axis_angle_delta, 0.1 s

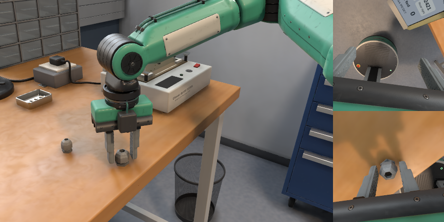R 380 -549 22, 0 0 -100, -99 -16 0, 37. L 575 -63 280, 0 0 -100, 0 -100 0, 110. Camera 444 3 403, -24 -86 -45, -97 24 6

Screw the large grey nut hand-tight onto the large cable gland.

right position: 0.0 0.0 0.1; rotation: 0.11 0.08 0.99 0.7; gripper: 0.1
left position: 0.0 0.0 0.0; rotation: -0.74 -0.67 -0.01 0.1
